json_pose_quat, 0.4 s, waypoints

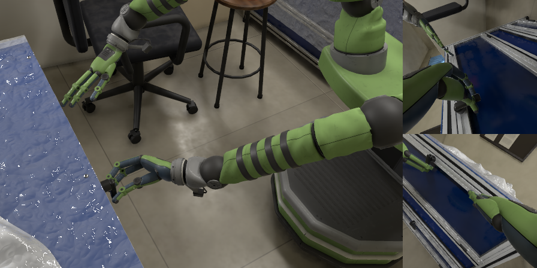R 835 -418 685, 25 9 -97, 90 34 26, 31, tips 62 122 85, 27 162 112, 4 173 119. L 933 -84 699, 97 0 -26, 1 100 0, 21, tips 15 -22 147, 23 -57 144, 6 -58 144. Camera 1079 484 1574, -36 -54 -76, -86 51 5
{"right": {"position": [0.835, -0.418, 0.685], "rotation": [0.076, 0.565, 0.814, 0.108], "gripper": 0.031, "thumb": [0.062, 0.122, 0.085], "index": [0.027, 0.162, 0.112], "middle": [0.004, 0.173, 0.119]}, "left": {"position": [0.933, -0.084, 0.699], "rotation": [0.609, 0.003, 0.794, 0.000], "gripper": 0.021, "thumb": [0.015, -0.022, 0.147], "index": [0.023, -0.057, 0.144], "middle": [0.006, -0.058, 0.144]}}

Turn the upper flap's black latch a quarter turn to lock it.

{"right": {"position": [0.837, -0.418, 0.686], "rotation": [0.075, 0.568, 0.813, 0.107], "gripper": 0.032, "middle": [0.000, 0.179, 0.112]}, "left": {"position": [0.934, -0.085, 0.699], "rotation": [0.608, 0.002, 0.794, -0.003], "gripper": 0.004, "thumb": [0.016, -0.041, 0.146], "index": [0.022, -0.044, 0.139], "middle": [0.006, -0.052, 0.141]}}
